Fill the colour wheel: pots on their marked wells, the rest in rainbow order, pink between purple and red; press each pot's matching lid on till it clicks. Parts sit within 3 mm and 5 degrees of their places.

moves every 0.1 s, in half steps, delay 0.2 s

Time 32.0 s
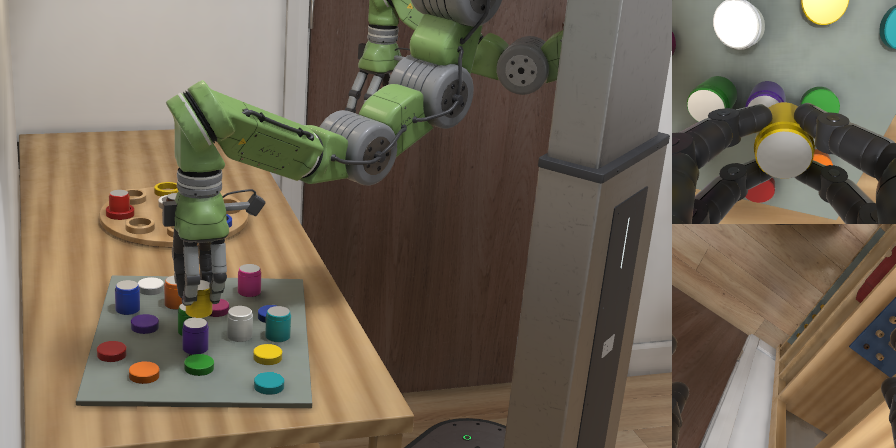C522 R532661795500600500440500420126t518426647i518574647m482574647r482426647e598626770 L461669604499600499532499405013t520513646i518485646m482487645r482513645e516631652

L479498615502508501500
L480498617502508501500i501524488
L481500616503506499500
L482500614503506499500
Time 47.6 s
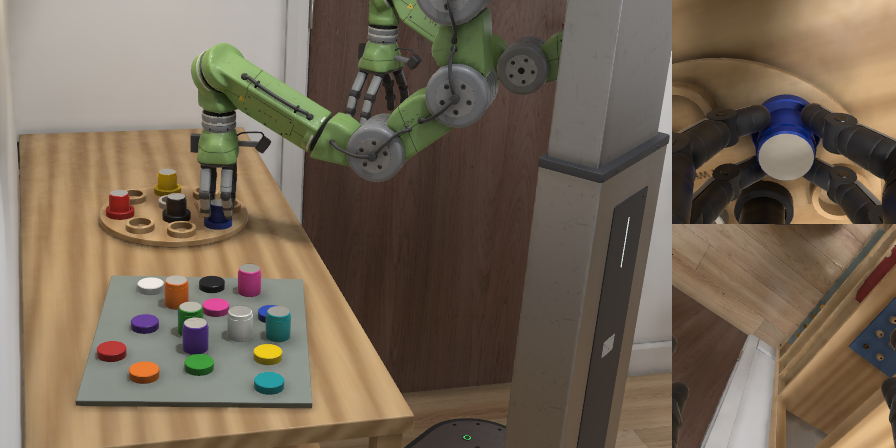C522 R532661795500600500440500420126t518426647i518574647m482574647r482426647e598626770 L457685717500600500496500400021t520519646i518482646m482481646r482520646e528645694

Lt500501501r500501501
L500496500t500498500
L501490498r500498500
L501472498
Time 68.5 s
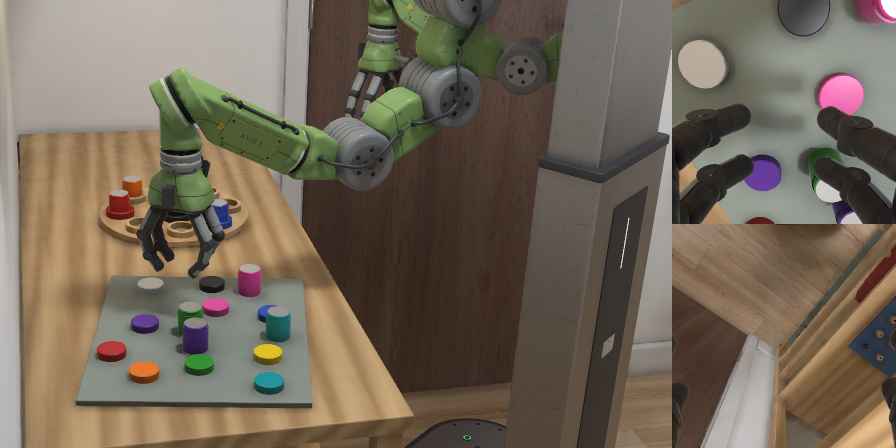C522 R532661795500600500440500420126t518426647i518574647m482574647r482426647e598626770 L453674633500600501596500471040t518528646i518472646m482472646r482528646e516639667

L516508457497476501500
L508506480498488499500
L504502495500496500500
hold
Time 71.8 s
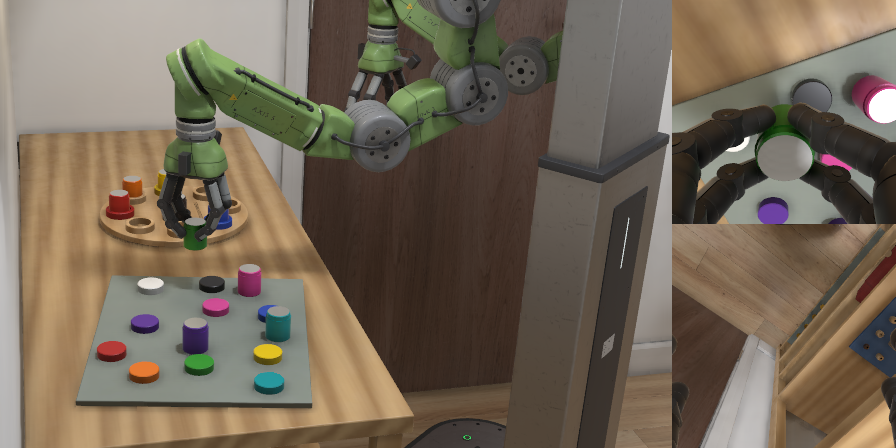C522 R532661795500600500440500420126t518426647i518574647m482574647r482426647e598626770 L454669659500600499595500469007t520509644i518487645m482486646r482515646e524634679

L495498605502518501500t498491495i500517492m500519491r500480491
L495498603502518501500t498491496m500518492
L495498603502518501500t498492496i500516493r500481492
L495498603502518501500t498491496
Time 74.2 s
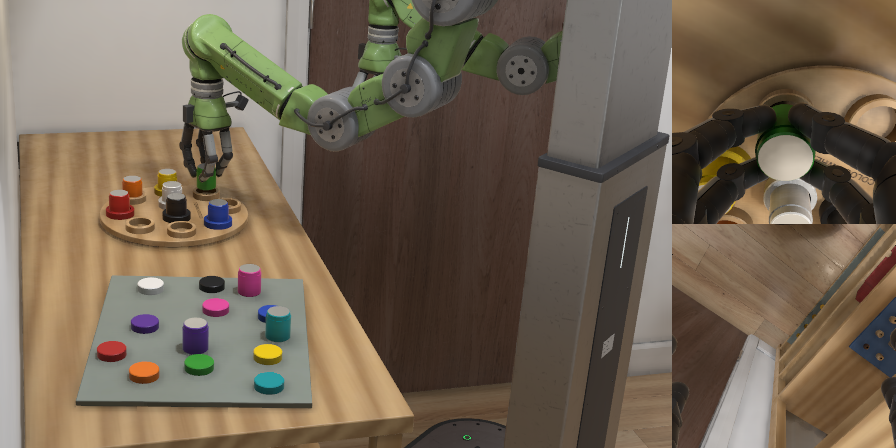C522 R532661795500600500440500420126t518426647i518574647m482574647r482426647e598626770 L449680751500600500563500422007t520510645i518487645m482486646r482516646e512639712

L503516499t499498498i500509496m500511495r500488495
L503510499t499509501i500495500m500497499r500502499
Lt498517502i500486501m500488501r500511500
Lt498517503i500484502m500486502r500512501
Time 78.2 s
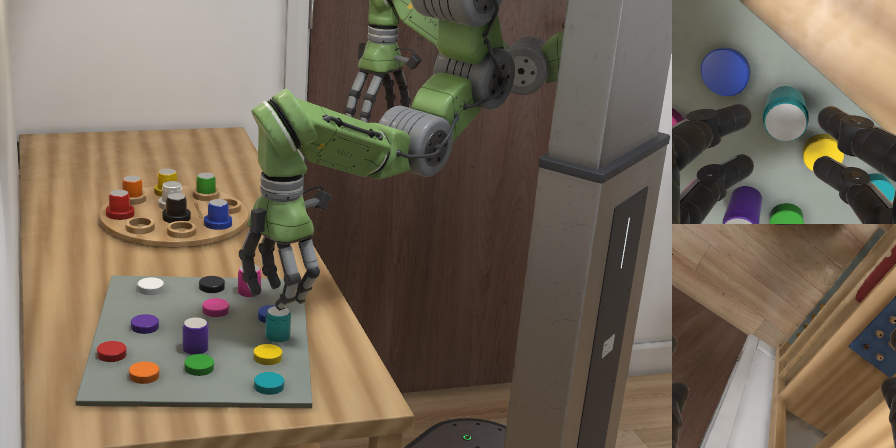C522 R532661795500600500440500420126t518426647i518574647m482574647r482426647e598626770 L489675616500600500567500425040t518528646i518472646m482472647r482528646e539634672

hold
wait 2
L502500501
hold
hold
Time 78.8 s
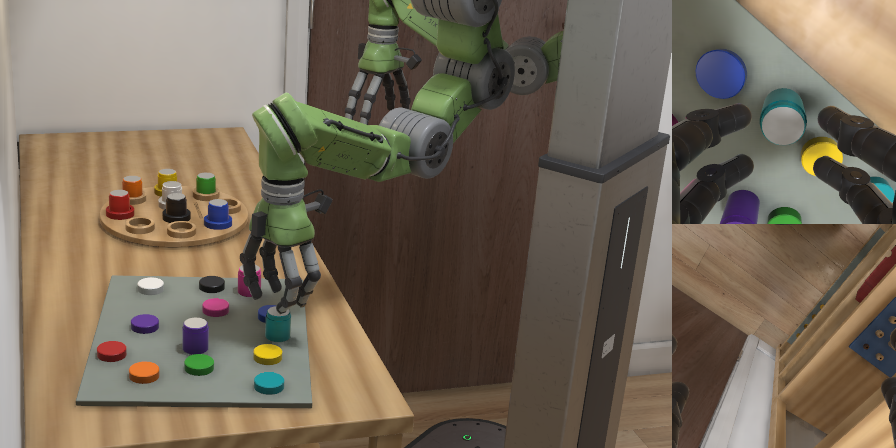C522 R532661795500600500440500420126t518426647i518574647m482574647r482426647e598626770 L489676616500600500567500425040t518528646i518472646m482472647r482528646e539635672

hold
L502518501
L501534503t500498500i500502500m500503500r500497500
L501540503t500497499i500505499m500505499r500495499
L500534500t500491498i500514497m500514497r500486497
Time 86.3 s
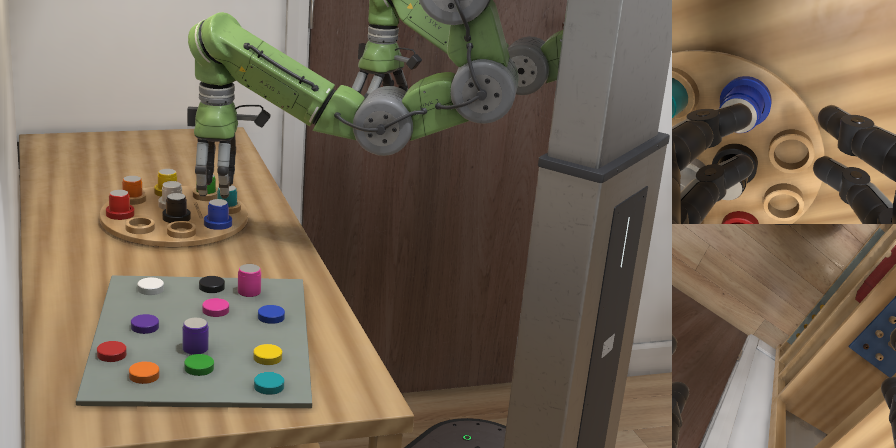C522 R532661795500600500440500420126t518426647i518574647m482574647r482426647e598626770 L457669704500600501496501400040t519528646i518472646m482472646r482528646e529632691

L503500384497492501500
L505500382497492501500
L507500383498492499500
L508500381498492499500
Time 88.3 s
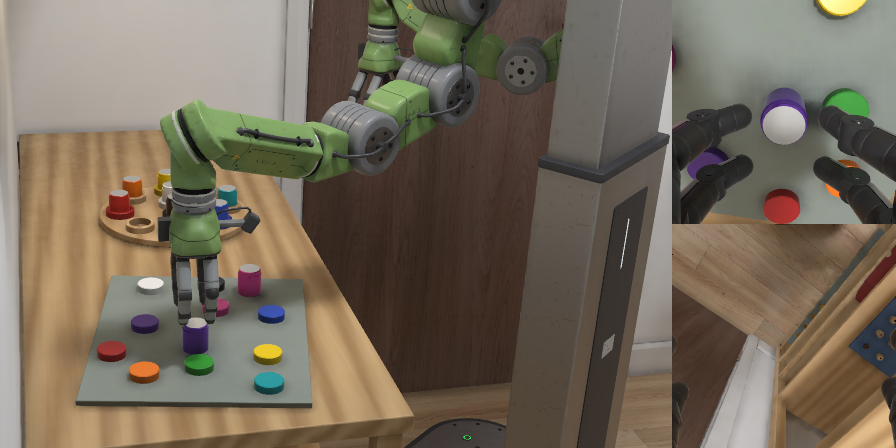C522 R532661795500600500440500420126t518426647i518574647m482574647r482426647e598626770 L460676605500600501522500403040t519528646i518472646m482472646r482528646e517628655

L502512501
L504530501t500499500i500501500r500499500
L504538501t500498500i500503500m500502500r500498500
L502536501t500492498i500512497m500512497r500488497
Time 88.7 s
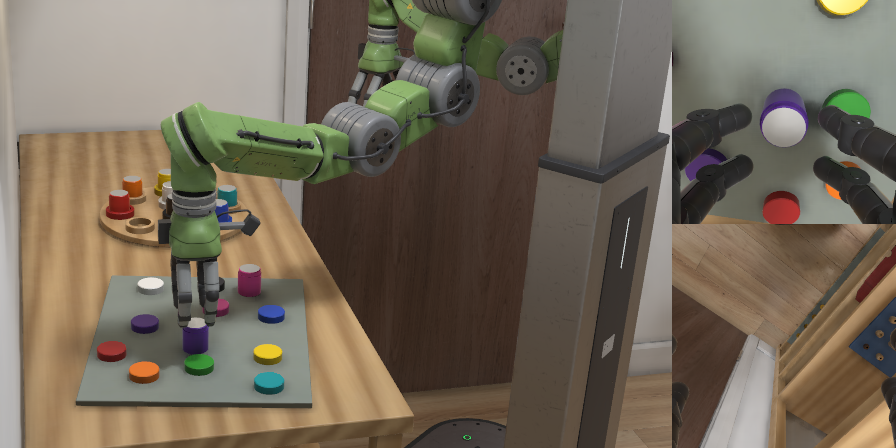C522 R532661795500600500440500420126t518426647i518574647m482574647r482426647e598626770 L460678605500600500522500403040t519528646i518472646m482472646r482528646e517629655

L502526501t500497500i500502500m500503500r500497500
L504514501t500494501i500505501m500505501r500494501
L504504501t500491502i500507502m500507502r500493502
Lt500495498i500508498m500507498r500493498
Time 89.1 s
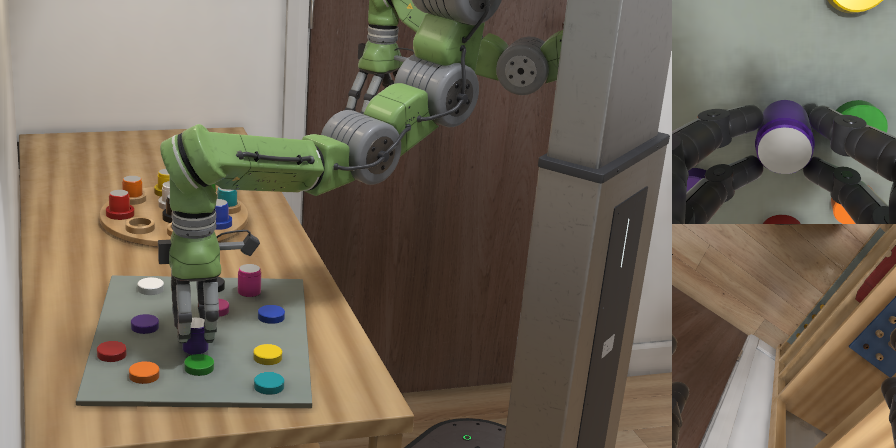C522 R532661795500600500440500420126t518426647i518574647m482574647r482426647e598626770 L460685605500600500522500403028t519523646i518479645m482478645r482522645e517632656

Lt500485494i500522491m500522491r500478491
Lt500478489i500532483m500532483r500468483
Lt500477490i500531484m500532485r500468484
L500484513500506500500i500530484m500530484
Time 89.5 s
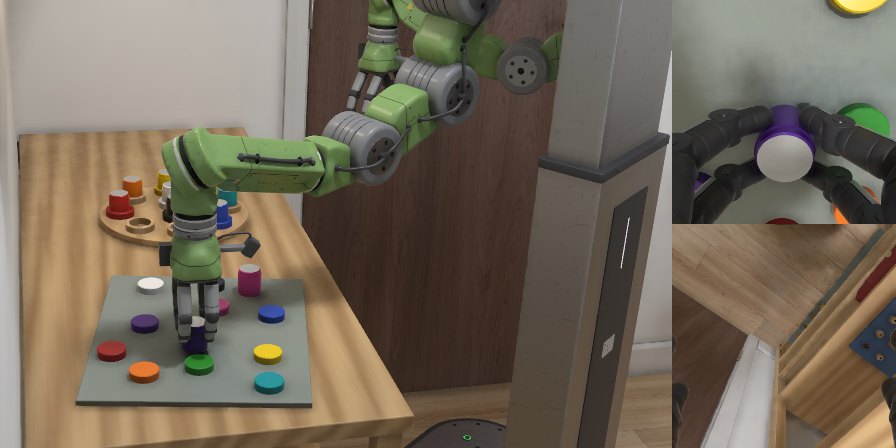C522 R532661795500600500440500420126t518426647i518574647m482574647r482426647e598626770 L460686605500600500522500403013t519515645i518486645m482485645r482515645e518632656

L495468530500516500500t498482491r500468483
L490462560500524500500m500529484r500469483
L485468590500528500500t498484492i500529485m500528485r500469484
L481480609500532500500
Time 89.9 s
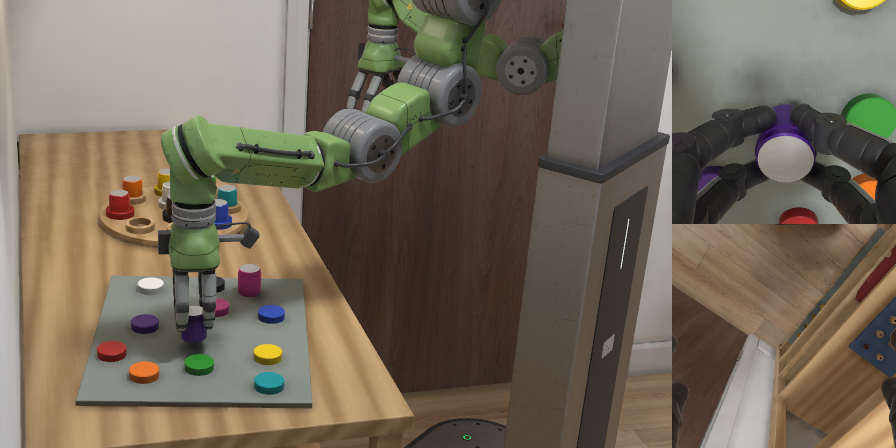C522 R532661795500600500440500420126t518426647i518574647m482574647r482426647e598626770 L459682609500600500515500401008t520511644i518487645m482487645r482515645e518632658

L482492614500534500500
L483498614503532499500t498485492i500528485m500527485r500471485
L486498613503532499500
L484498612502532501500t498486493i500527486m500526486r500472486
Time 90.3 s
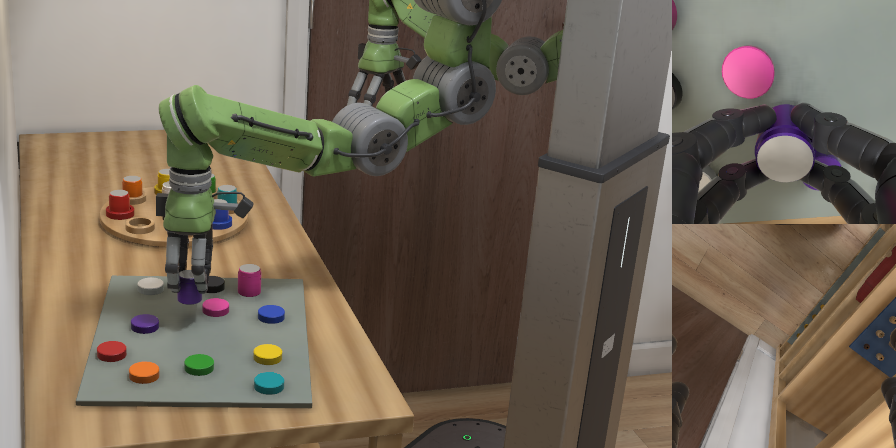C522 R532661795500600500440500420126t518426647i518574647m482574647r482426647e598626770 L455678632500600499492499400008t520511644i518487645m482487645r482515645e521633668

L482498612502532501500
L480498611502532501500
L482498612502532501500i501526486r501472486
L482496612502532501500
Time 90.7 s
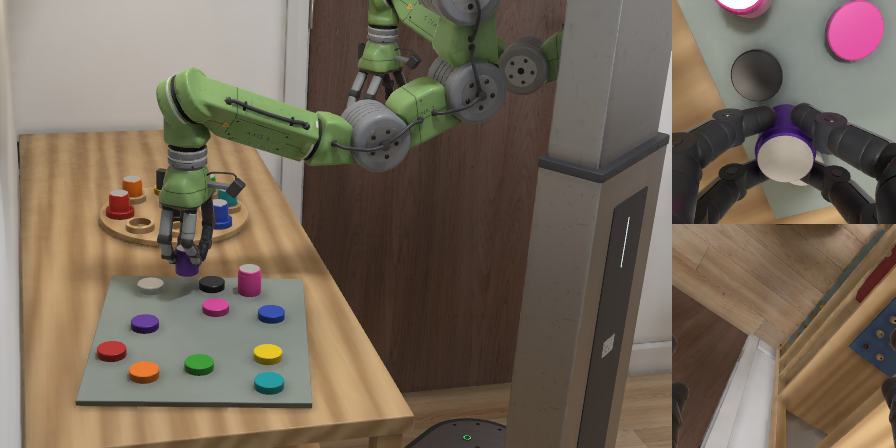C522 R532661795500600500440500420126t518426647i518574647m482574647r482426647e598626770 L451678652500600500472500404008t520511644i518487645m482487645r482515645e523634677

L482496612502532501500
L482494612502532501500
L482494612502532501500
L481494607502532501500
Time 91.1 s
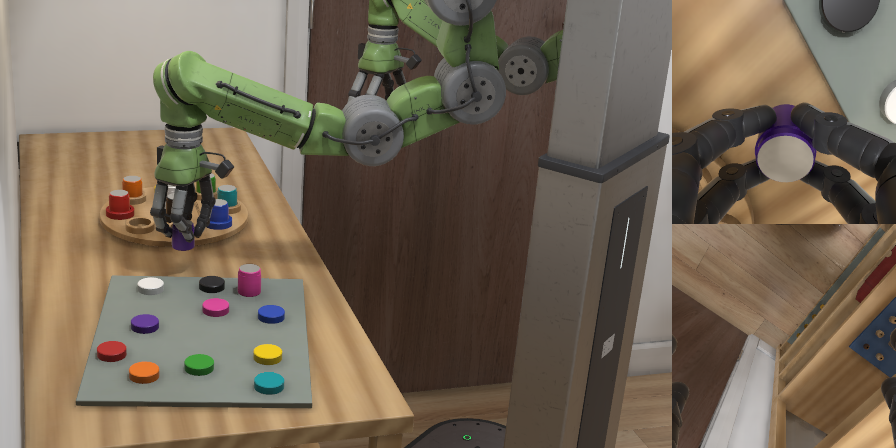C522 R532661795500600500440500420126t518426647i518574647m482574647r482426647e598626770 L447678679500600500448500414008t520511644i518487645m482487645r482515645e522634683

L483498602500532500500
L488502580500528500500t497487494i501526487m501526487r501472487
L493506550502522501500i501526487m501526487r501472487
L499508523502514501500i501526487m501526487r501472487
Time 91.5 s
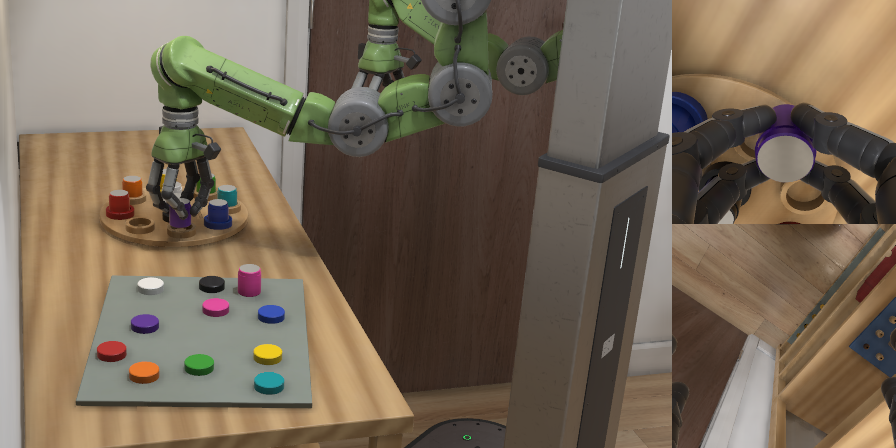C522 R532661795500600500440500420126t518426647i518574647m482574647r482426647e598626770 L443678701500600499430500429008t520511644i518487645m482487645r482515645e518633690

L503506509i501525487m501525487r501473486
L504502501t497487494i501524487m501524487r501473486
L503500499t497488494i501524488m501524488r501474487
Li501523488m501523488r501474487
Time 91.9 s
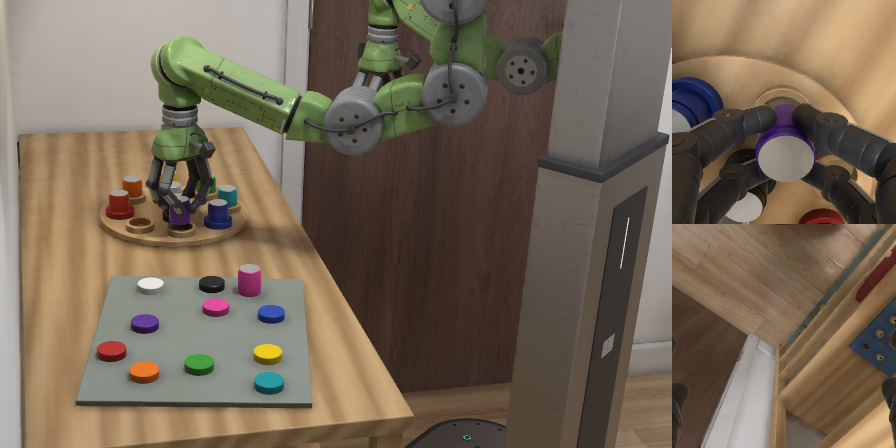C522 R532661795500600500440500420126t518426647i518574647m482574647r482426647e598626770 L442680706500600500424500435008t520512645i518488645m482487645r482515646e517633693

Li502523488m502523488r502475487
Li502523488m502523488r502475487
L504504501i502523488m502523488r502474487
L506510502i502523488m502523488r502474487
L506518502i502523488m502523488r502474487
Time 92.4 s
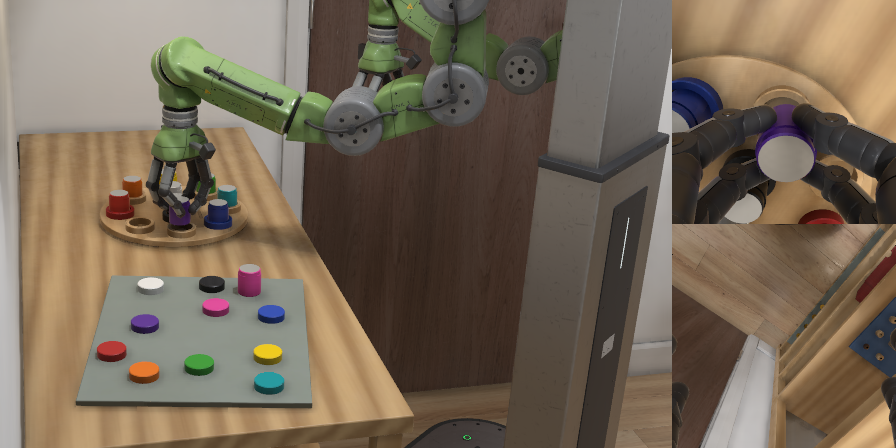C522 R532661795500600500440500420126t518426647i518574647m482574647r482426647e598626770 L442680706500600500424500435008t520512645i518488645m482487645r482515646e517633693

L504522501t498489495i502521489m502521489r502476489
L502520501t499495498i501510496m501510496r501489496
L502512501t500501500i500500501m500500501r500500501
Li500499500m500499500r500501500
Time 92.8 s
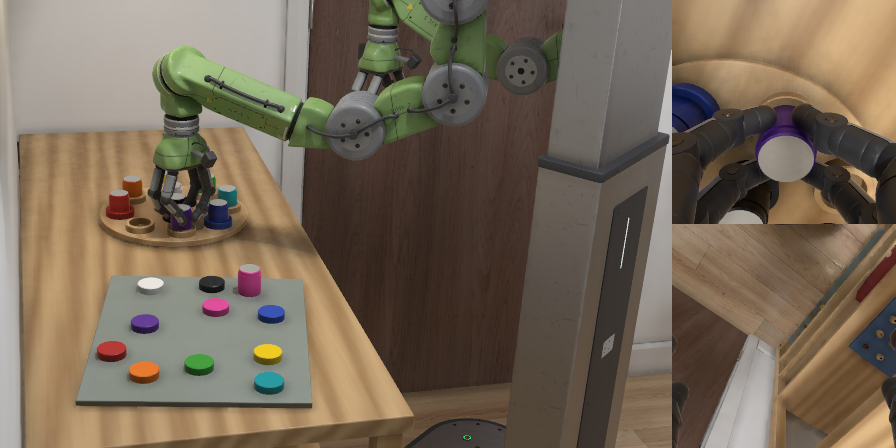C522 R532661795500600500440500420126t518426647i518574647m482574647r482426647e598626770 L443684707500600500424500435009t520512645i518487645m482487645r482515646e518635693

Lt499502500i500498500m500498500r500501500
L503504499t499502500i500498500m500498500r500502500
Lt499504500i500496500m500496500r500503500
Lt498512501i500488500m500488500r500511500
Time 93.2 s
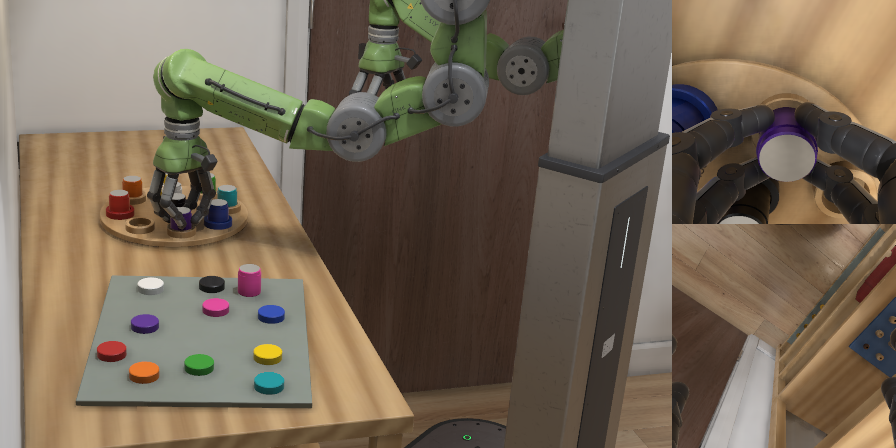C522 R532661795500600500440500420126t518426647i518574647m482574647r482426647e598626770 L443685707500600500424500435012t521514645i518486646m482485646r482517646e518636693

Lt498515501i500485500m500486500r500513500
Li500489501m500490501r500510500
L502496501t499504501i500496501m500496501r500503500
L502494501t500499500r500499500
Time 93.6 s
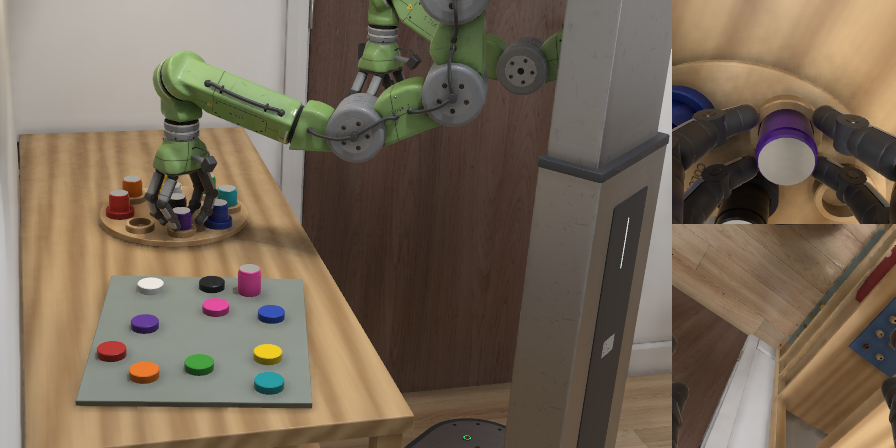C522 R532661795500600500440500420126t518426647i518574647m482574647r482426647e598626770 L443686707500600500424500435037t519527646i518474646m482474646r482528646e518636693

L502478501t500498500m500501500r500498500
L504458501
L505448497502498501500
L507450492500496500500
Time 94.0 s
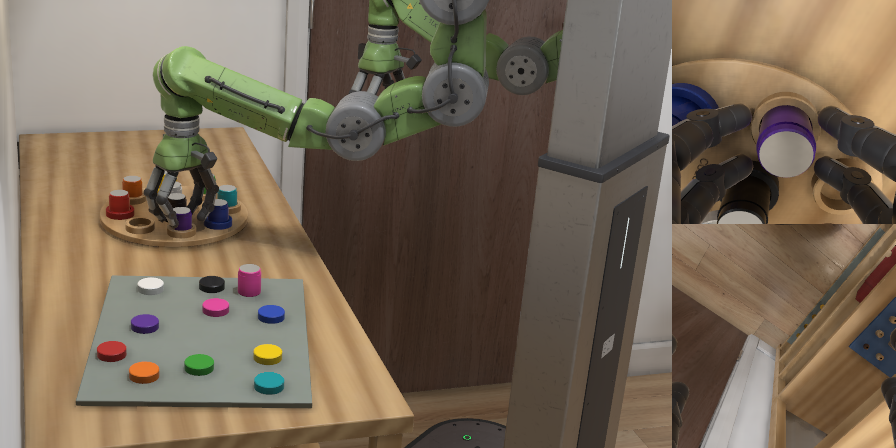C522 R532661795500600500440500420126t518426647i518574647m482574647r482426647e598626770 L443683707500600500424500435040t518528646i518472647m482472647r482528646e518635693

L514466469500490500500
L522484442501484498500
L532496418501480498500
L538498403500478500500e536498471
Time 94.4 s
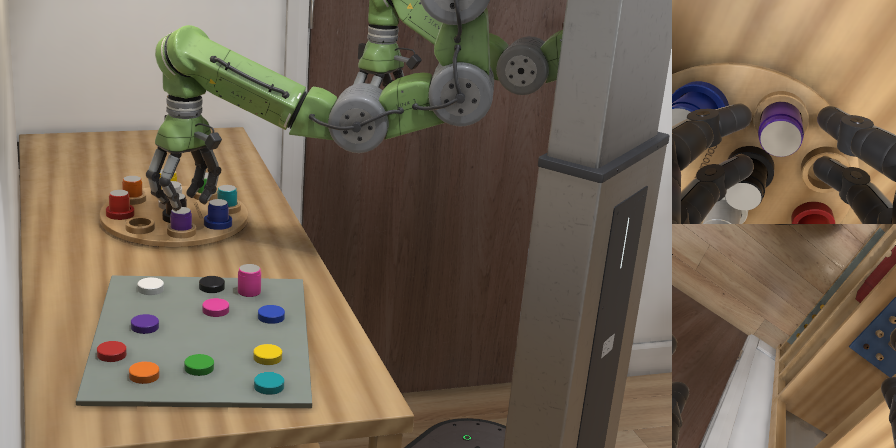C522 R532661795500600500440500420126t518426647i518574647m482574647r482426647e598626770 L445674702500600500428500431040t518528646i518472647m482472646r482528646e519632692

L542498398498478499500
L544498398498478499500
L549500402498478499500
L554500406498478499500
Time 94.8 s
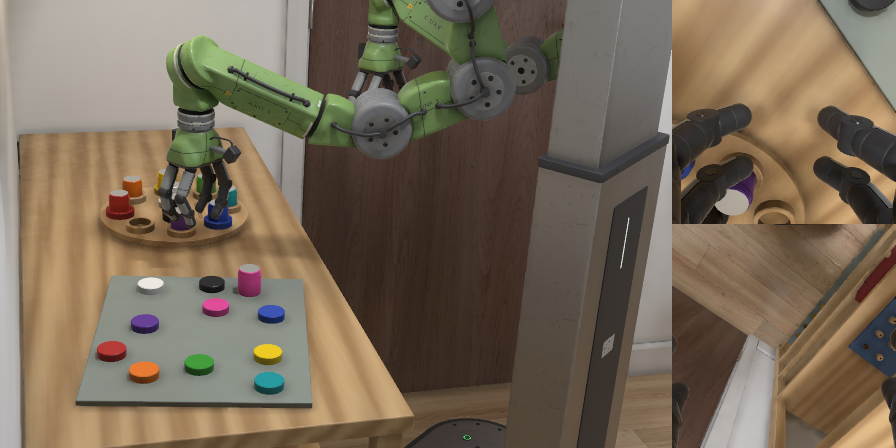C522 R532661795500600500440500420126t518426647i518574647m482574647r482426647e598626770 L452674682499600501439500421040t518528646i518472647m482472646r482528646e526632686

L563500413499478497500
L571498419499478497500
L570502436498478499500
L565506451498480499500
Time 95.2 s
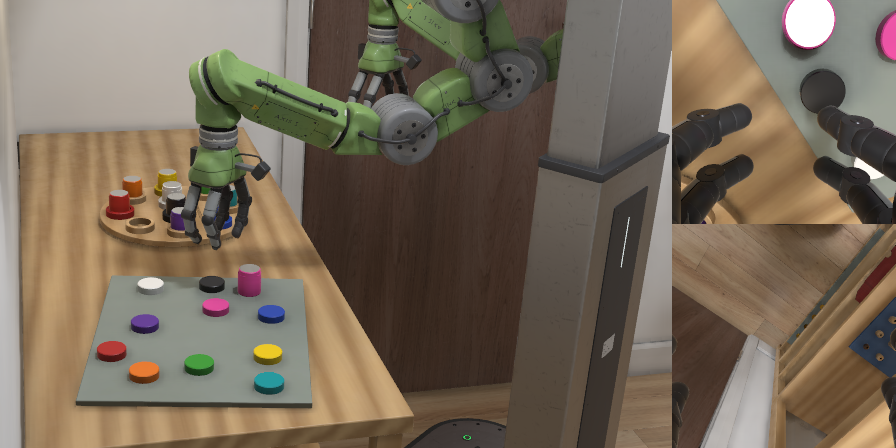C522 R532661795500600500440500420126t518426647i518574647m482574647r482426647e598626770 L464674663500600501453501412040t518528646i518472647m482472646r482528646e535632682

L547510469499484497500
L524510482
L508508494498496499500
hold
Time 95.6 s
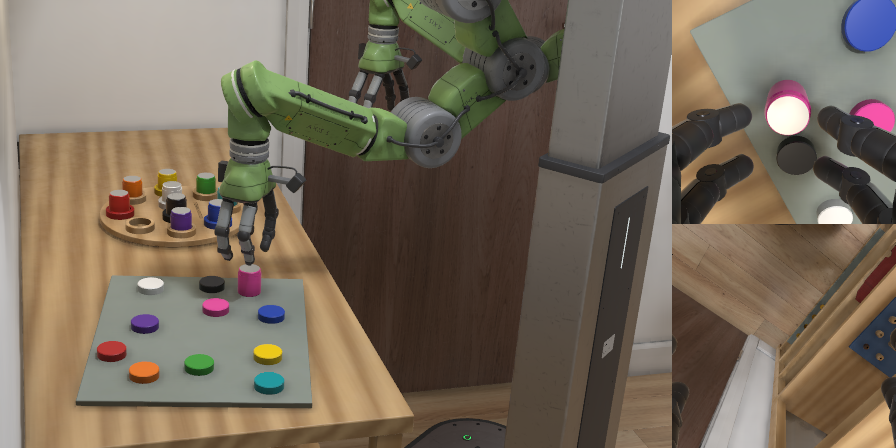C522 R532661795500600500440500420126t518426647i518574647m482574647r482426647e598626770 L475675654500600501465500406040t518528646i518472647m482472646r482528646e543634683

L502500501500500500500
hold
hold
L504512499
L505530497i500501500m500501500r500499500
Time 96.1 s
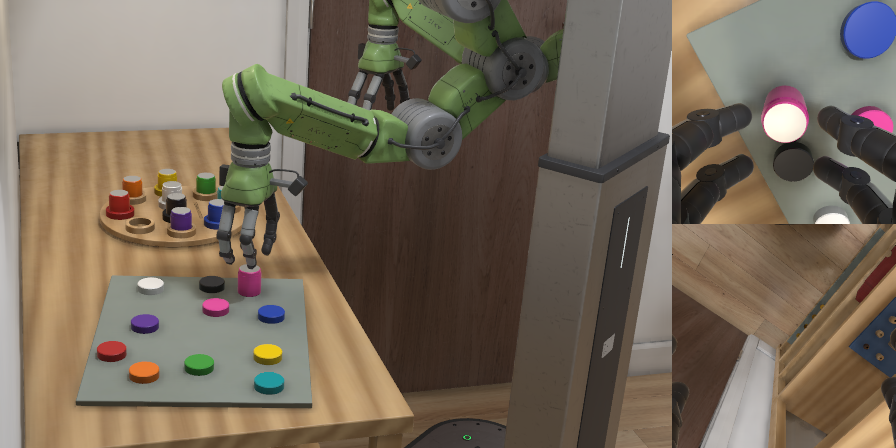C522 R532661795500600500440500420126t518426647i518574647m482574647r482426647e598626770 L475676653500600500465500406040t518528646i518472647m482472646r482528646e544634683

L503540497t500499500i500503500m500503500r500497500
L501536496t500492498i500512497m500511497r500489497e502528501
L503526499t500497500i500503500m500503500r500498500
L503512499t500494501i500506501m500506501r500495501
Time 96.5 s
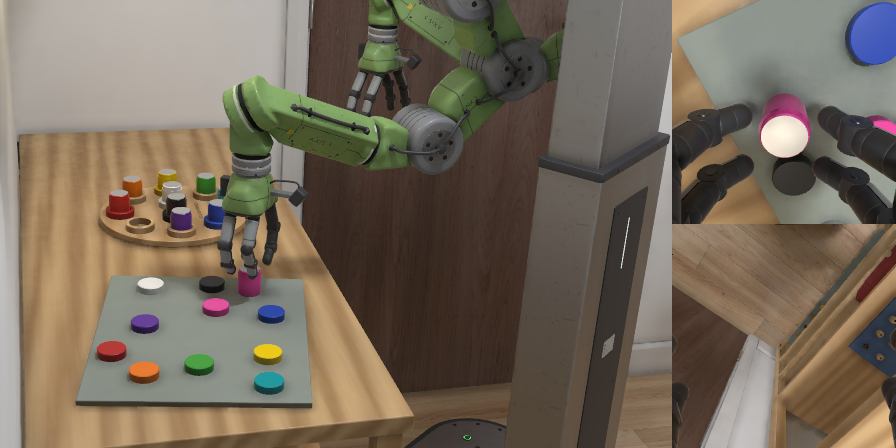C522 R532661795500600500440500420126t518426647i518574647m482574647r482426647e598626770 L475681653500600500465500406039t518528646i518473647m482473646r482527646e544637683

L502504501t500491501i500507501m500508501r500492501
Lt500497499i500505499m500505499r500495499
Lt500488495i500519492m500518493r500482493
Lt500481491i500529485m500528486r500472486
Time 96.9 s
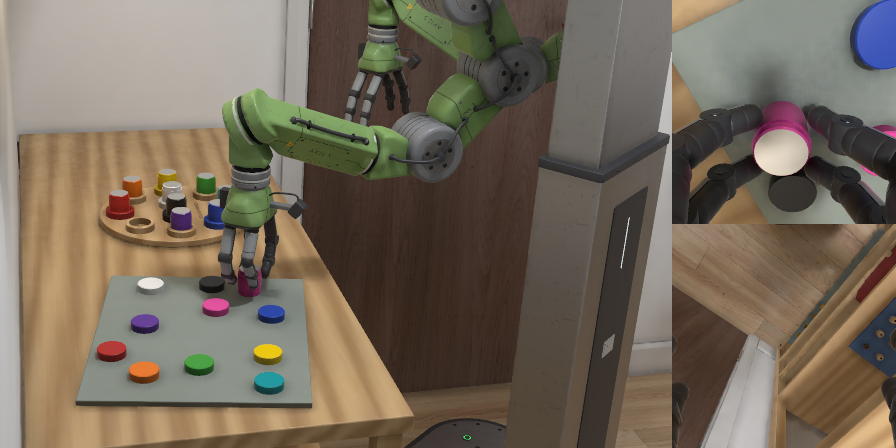C522 R532661795500600500440500420126t518426647i518574647m482574647r482426647e598626770 L475685652500600500465500406023t518520647i518481647m482481647r482520647e545640683

Lt500477490i500531484m500531484r500468484
L492480506500498500500i500529485m500528485
L478458518r500470485
L457448537500496500500t499481491i500530485m500528485
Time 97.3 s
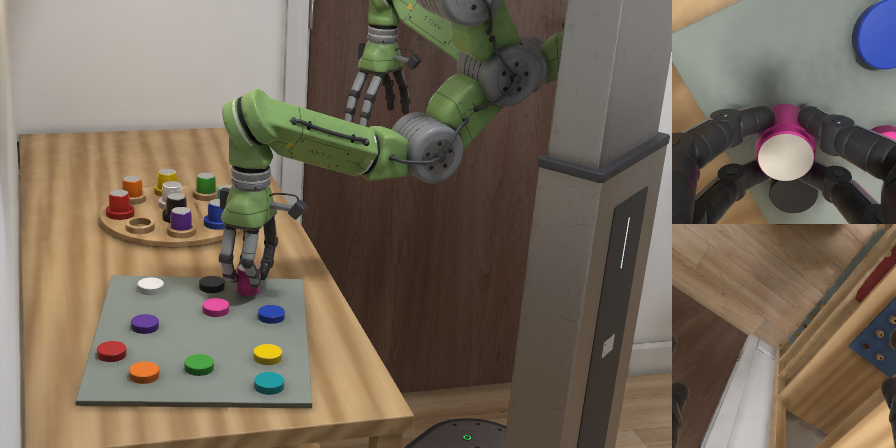C522 R532661795500600500440500420126t518426647i518574647m482574647r482426647e598626770 L475685653500600500465500406013t519515645i518486645m482487645r482515645e545640683

L438452558500494500500
L426466569500494500500
L422484574502494501500
L425498579502494501500
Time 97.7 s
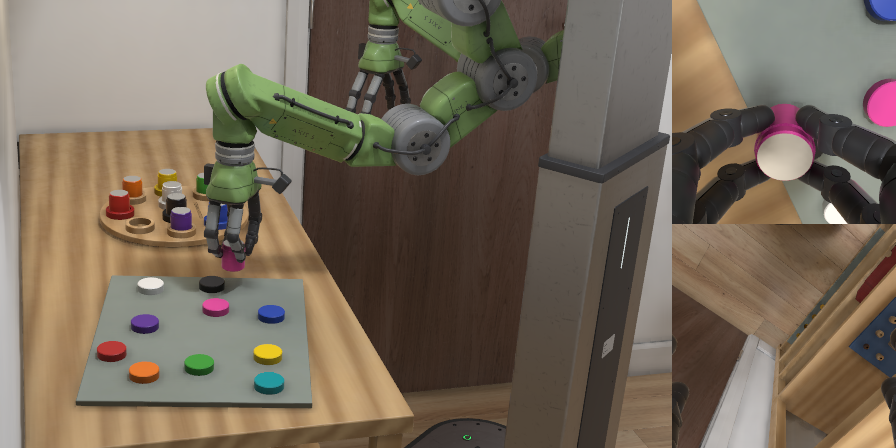C522 R532661795500600500440500420126t518426647i518574647m482574647r482426647e598626770 L467677660500600500468500405012t519514645i518486645m482487645r482514645e538636682

L426502582501494503500
L430502585501494503500
L431500587501494503500
L431496587501494503500
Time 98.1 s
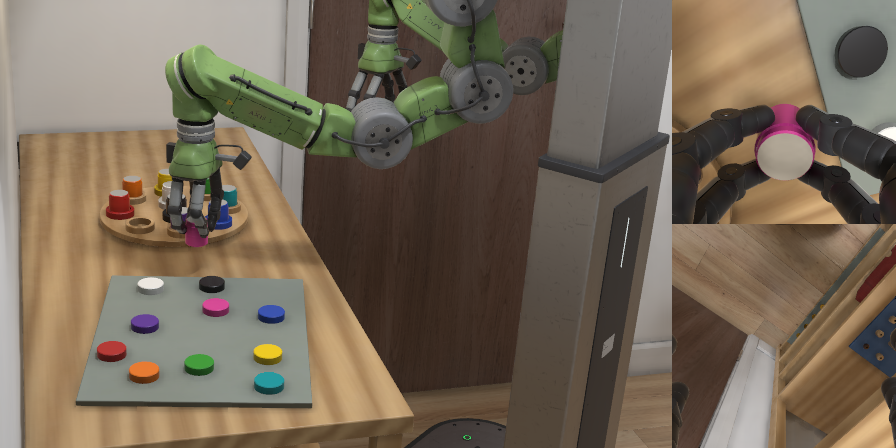C522 R532661795500600500440500420126t518426647i518574647m482574647r482426647e598626770 L451675676501600500472500404012t519514645i518486645m482487645r482514645e524635684

L431494587501494503500
L433494582501494503500
L435496576501494503500
L448504559501494503500
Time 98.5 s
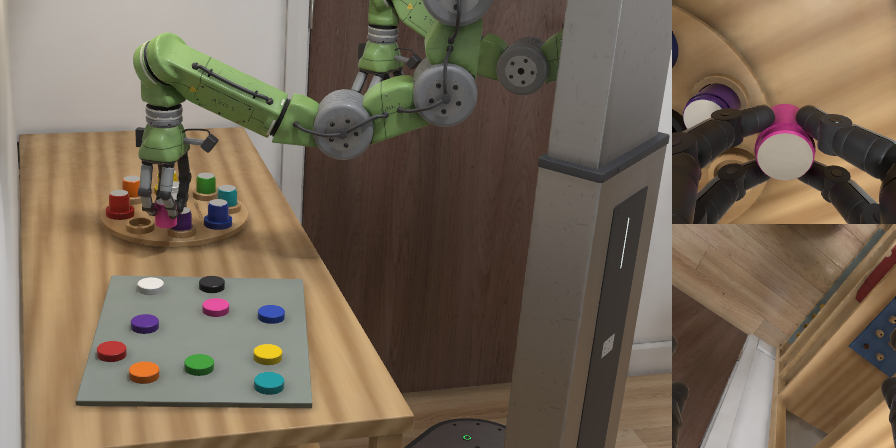C522 R532661795500600500440500420126t518426647i518574647m482574647r482426647e598626770 L436675695501600500477500403012t519514645i518486645m482487645r482514645e510633689

L465516539
L485522521501498503500
L498520508
L504514499
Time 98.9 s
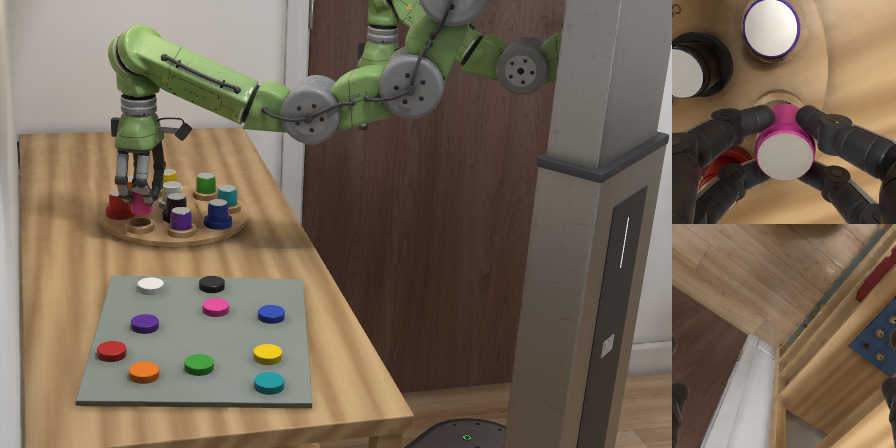C522 R532661795500600500440500420126t518426647i518574647m482574647r482426647e598626770 L424677708501600500480500402012t519514645i518487645m482487645r482514645e499630695

hold
hold
hold
L502504501
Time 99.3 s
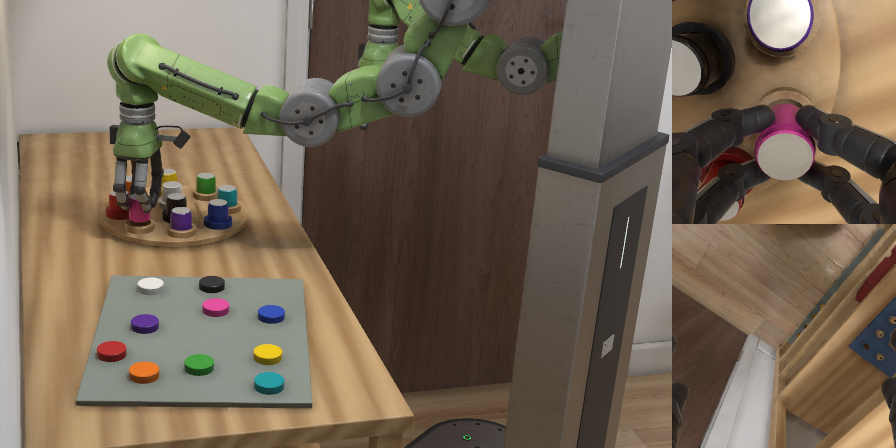C522 R532661795500600500440500420126t518426647i518574647m482574647r482426647e598626770 L424680708500600500481500402012t519514645i518487645m482487645r482514645e499631696

L502510501
L504516499
L504518499t499485493i501523488m501521490r501477489
L504516499t500495498i500508497m500508497r500492497
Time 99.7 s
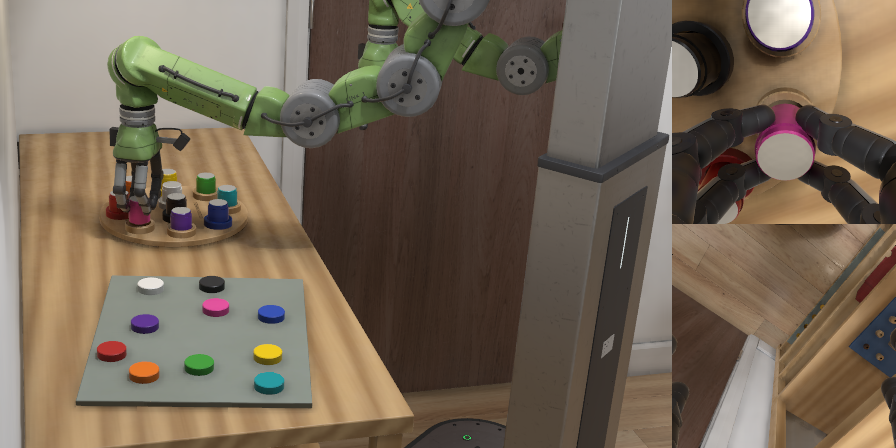C522 R532661795500600500440500420126t518426647i518574647m482574647r482426647e598626770 L424681709500600500480500402012t519514645i518487645m482487645r482514645e499632696

L502508501t500501500i500499500m500499500r500501500
L503504499t500501500i500499500m500499500r500501500
Lt500502500i500499500m500498500r500501500
Lt500502500i500498500m500498500r500502500
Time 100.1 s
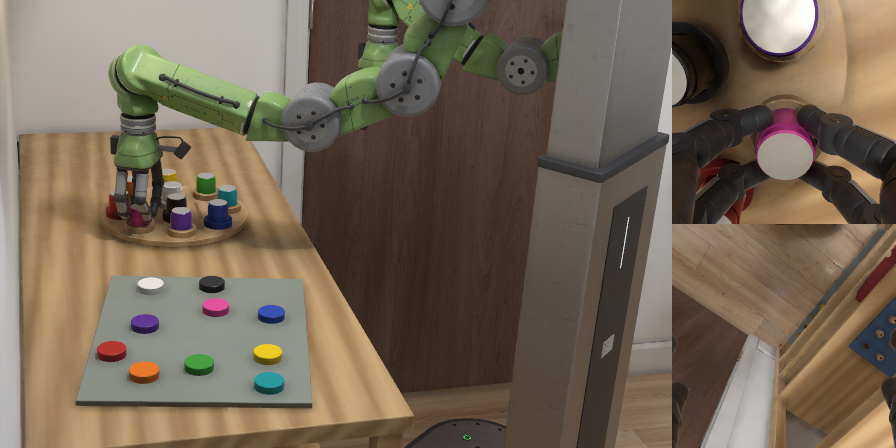C522 R532661795500600500440500420126t518426647i518574647m482574647r482426647e598626770 L424685708500600500480500402014t520515645i518485646m482486645r482516645e500633695

Lt499506500i500493500m500494500r500506500
Lt499512501i500488501m500488501r500511501
Lt499510501i500488501m500488501r500511501
Lt500505501i500494501m500493501r500506501
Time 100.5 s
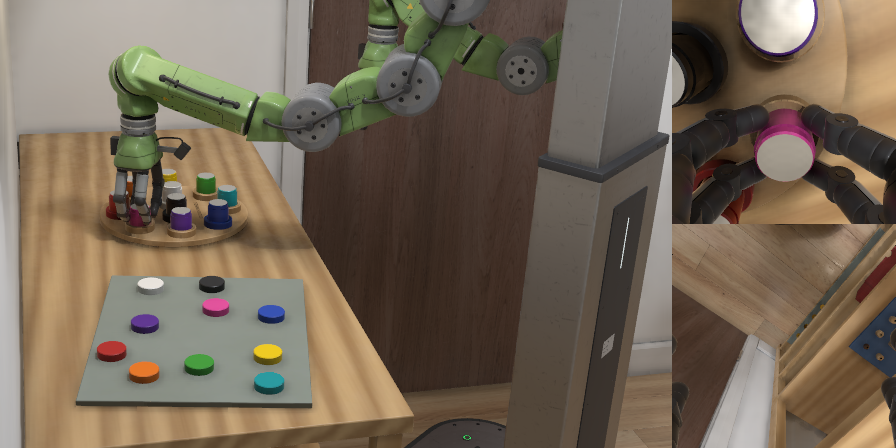C522 R532661795500600500440500420126t518426647i518574647m482574647r482426647e598626770 L424685708500600500480500402021t519518645i518482646m482483645r482519645e500633695

L502496501i500498500
L502496501
L502486501
L502466501
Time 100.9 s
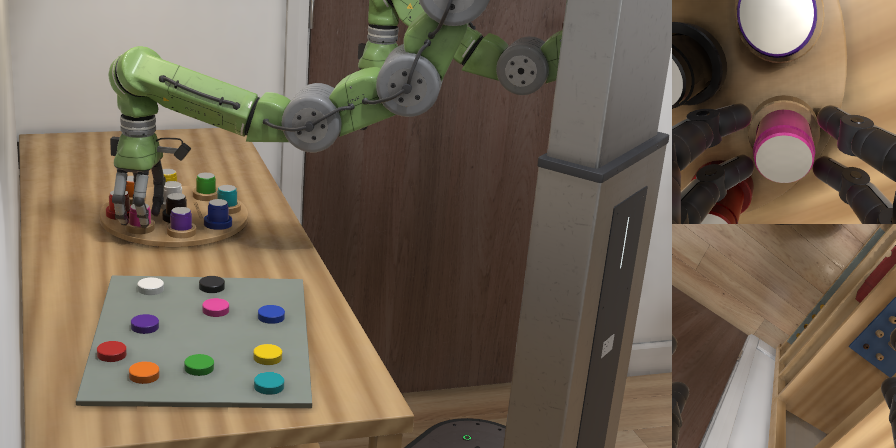C522 R532661795500600500440500420126t518426647i518574647m482574647r482426647e598626770 L424685708500600500480500402040t519528646i518472647m482472646r482528646e500633695

L503448499
L505442497500498500500
L515452484500496500500t500502500i500498500m500498500r500502500
L531470459500494500500
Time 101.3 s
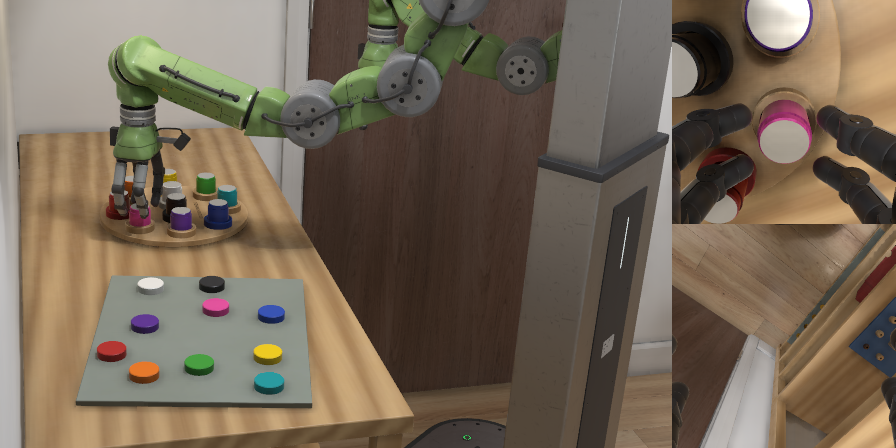C522 R532661795500600500440500420126t518426647i518574647m482574647r482426647e598626770 L424679708500600500480500402039t519527646i518472646m482472646r482528646e499631695

L547488435500492500500
L557496417499492497500
L561498410499492497500
L561498410499492497500
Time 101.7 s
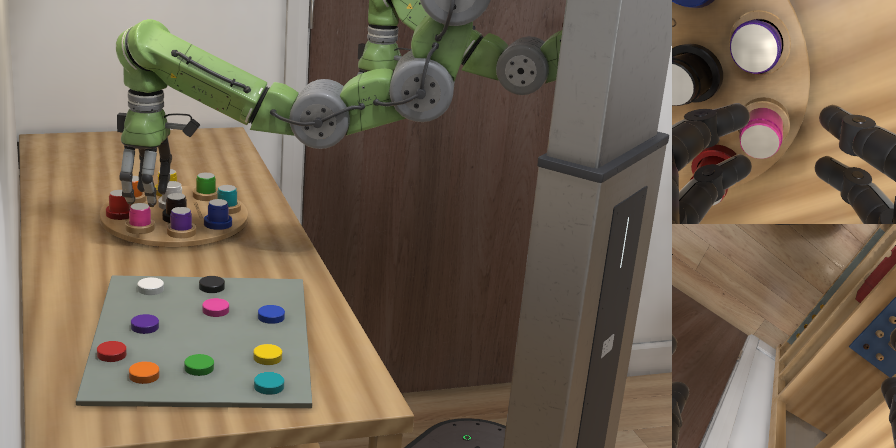C522 R532661795500600500440500420126t518426647i518574647m482574647r482426647e598626770 L429672701499600501485501401043t519529646i518471646m482471646r482529646e504631692

L563500413499492497500
L566500409501490498500
L567502406500490500500
L567506406498492499500
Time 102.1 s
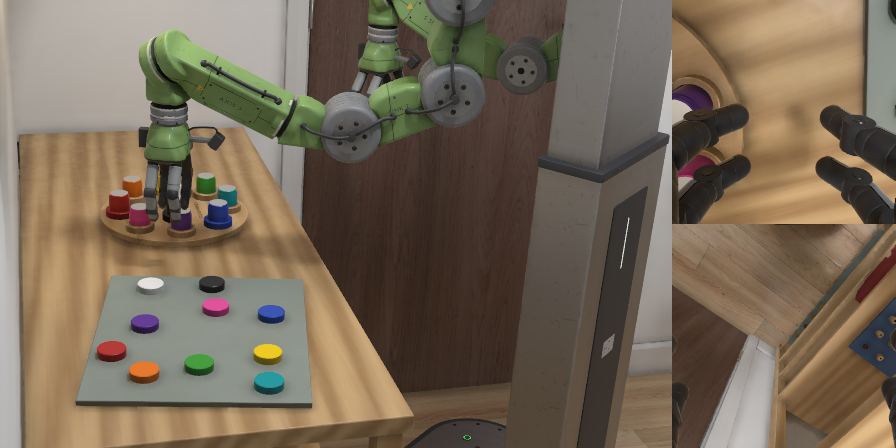C522 R532661795500600500440500420126t518426647i518574647m482574647r482426647e598626770 L442672682499600501490500400043t519529646i518470647m482470646r482530646e516634685

L563516413499492497500
L552532426499490497500
L540542445499492497500
L526540470
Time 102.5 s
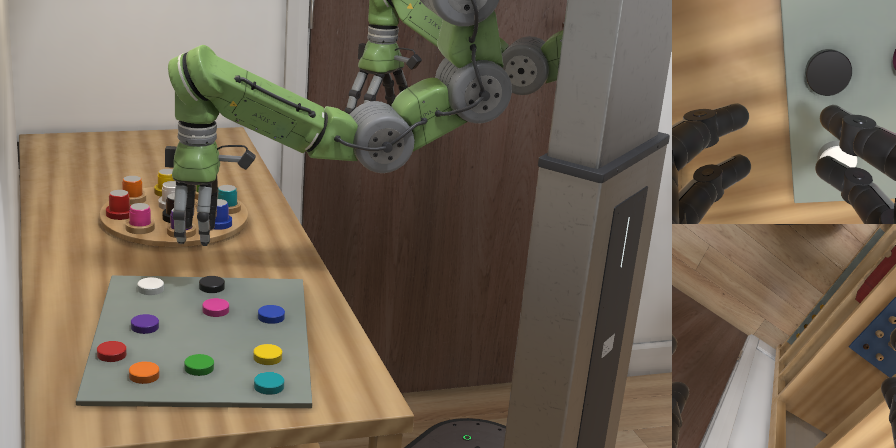C522 R532661795500600500440500420126t518426647i518574647m482574647r482426647e598626770 L455673663499600501497501400043t519529646i518470647m482470646r482530646e527636680

L512526487498498499500
hold
hold
L504498501
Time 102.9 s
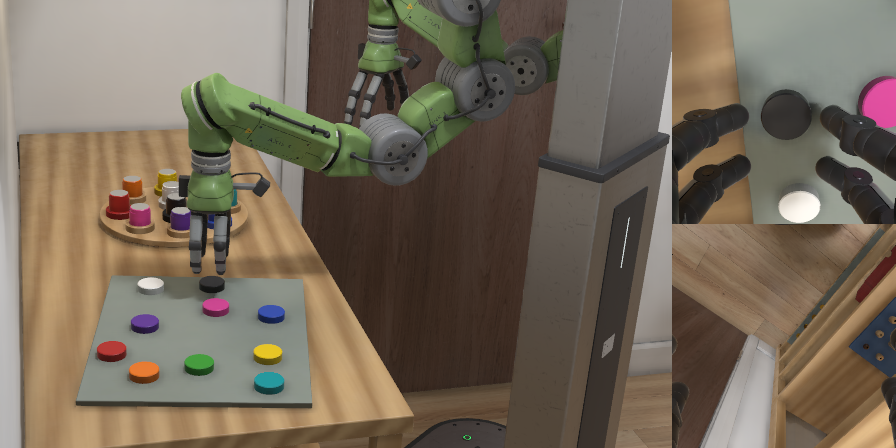C522 R532661795500600500440500420126t518426647i518574647m482574647r482426647e598626770 L460681655500600501501501400043t519529646i518470646m482470646r482530646e531640679

hold
L504506499
L504522499
L504534501i500501500r500499500
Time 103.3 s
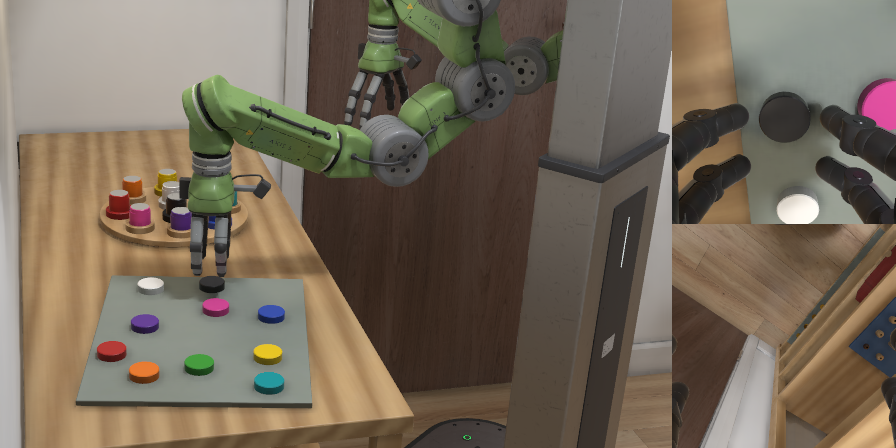C522 R532661795500600500440500420126t518426647i518574647m482574647r482426647e598626770 L460681655500600500501500400043t519529646i518470646m482470646r482530646e531641679

L504538501t500495499i500508499m500507499r500492499
L504532501t500497500i500504500m500503500r500496500
L503520499t500492500i500508500m500508500r500492500
L503508499t500490501i500510501m500510501r500490501
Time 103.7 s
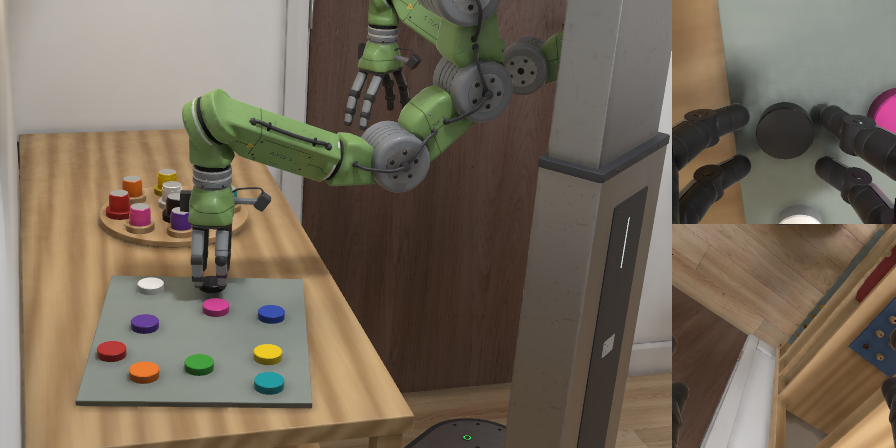C522 R532661795500600500440500420126t518426647i518574647m482574647r482426647e598626770 L461688655500600500501500400041t519528646i518472646m482471646r482528646e532644680

Lt500489500i500511500m500511500r500490500
L504506501t500495499i500508498m500507498r500492498
Lt499488495i500520492m500518492r500481492
Lt499480490i500531484m500529485r500470484
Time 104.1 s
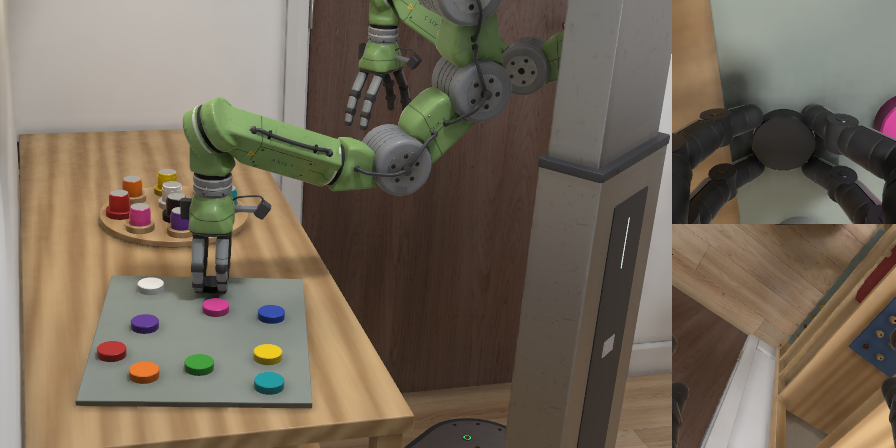C522 R532661795500600500440500420126t518426647i518574647m482574647r482426647e598626770 L461690655500600500501500400023t519519647i518480647m482480647r482519647e532645680

L501496503t499479489i500532483m500531484r500469483
L500472506500504500500i500530484m500529485r500470484
L493446521500510500500t499481491i500530485r500470485
L484426545500518500500
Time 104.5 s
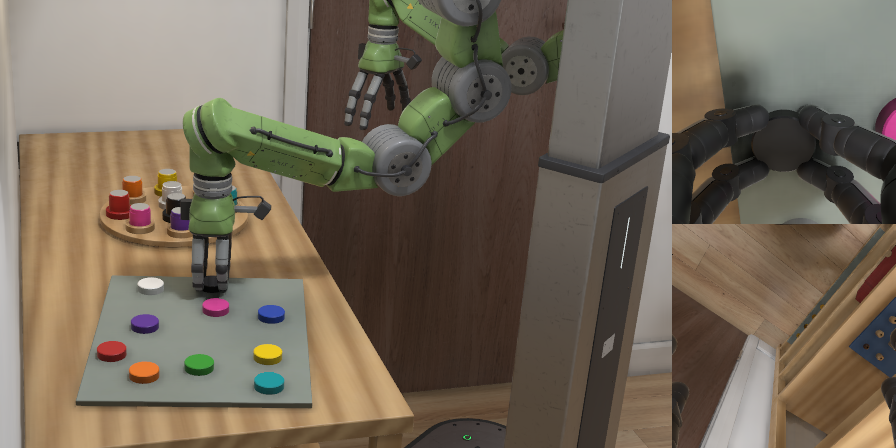C522 R532661795500600500440500420126t518426647i518574647m482574647r482426647e598626770 L461690656500600500501500400017t519516645i518483645m482483645r482517645e532645680

L476428570500526500500
L470448589500530500500
L467472599500532500500
L466490604502530501500
